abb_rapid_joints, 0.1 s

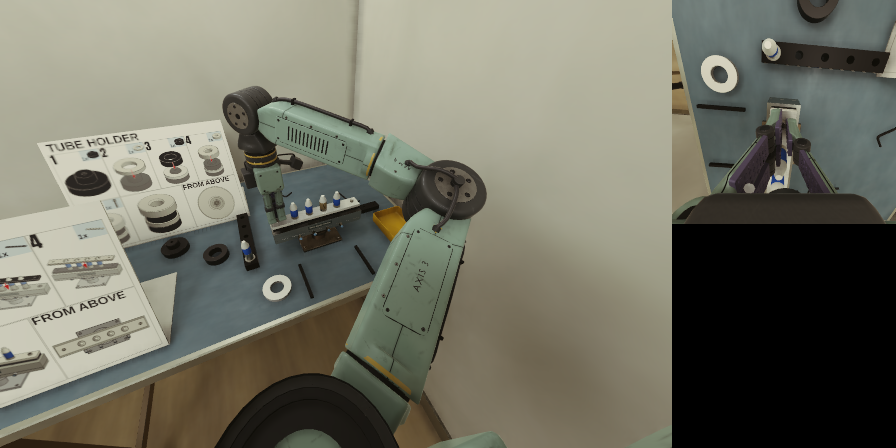R joints 53 106 -74 102 109 -102 -49, 695 4 123, 0 0 -100, 98 21 0, 4. Torso joints 619. Base. Head -16 43. Camera 236 -23 494, 70 -20 -68, -28 -96 0
MoveAbsJ [53.2,105.6,-73.8,102.1,109.2,-102.1,-48.9], vmax, fine, tool0;
g_MoveTo 4.2;
Set_torso [618.8];
Set_base [0.0,0.0,0.0];
Set_head [-16.1,42.9];

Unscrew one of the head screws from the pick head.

MoveAbsJ [53.0,105.1,-73.3,102.2,108.8,-102.7,-78.4], vmax, fine, tool0;
g_MoveTo 0.0;
